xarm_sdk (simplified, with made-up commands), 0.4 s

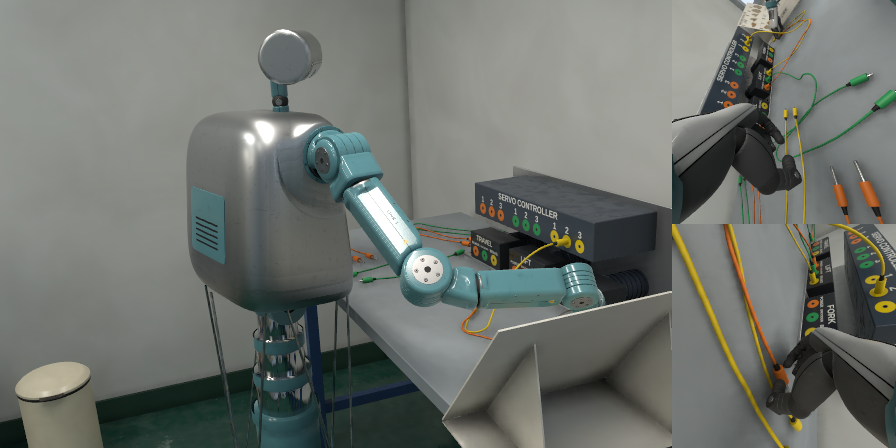R 431 -606 5, 39 -32 -86, 64 77 0, 13, tips 17 27 106, 17 66 108, 6 44 74. L 444 158 110, 24 7 -97, -30 95 0, 12, tips 17 -28 106, 17 -66 108, 7 -44 74. Base. Camera -704 -1365 653, 53 81 -26, 82 -56 -7
right.set_servo_cartesian([431.1, -605.8, 4.6, 180.0, 30.2, 140.5])
right.set_gripper_position(111)
right.move_thumb(17.4, 27.5, 106.2)
right.move_index(17.5, 66.1, 108.0)
right.move_middle(6.1, 43.9, 74.0)
left.set_servo_cartesian([444.2, 158.1, 110.4, -179.9, 14.8, -162.6])
left.set_gripper_position(104)
left.move_thumb(17.3, -27.9, 106.2)
left.move_index(17.4, -65.8, 107.7)
left.move_middle(6.5, -43.6, 74.0)
base.move(0.0, 0.0, 0.0)

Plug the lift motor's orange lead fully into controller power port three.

right.set_servo_cartesian([430.4, -607.2, 0.9, 180.0, 30.3, 140.5])
right.set_gripper_position(102)
right.move_thumb(17.2, 28.6, 106.4)
right.move_index(17.4, 64.6, 108.0)
right.move_middle(6.0, 44.0, 74.2)
left.set_gripper_position(106)
left.move_index(17.3, -65.6, 107.7)
left.move_middle(6.5, -43.7, 73.3)
base.move(0.0, -0.1, 0.0)
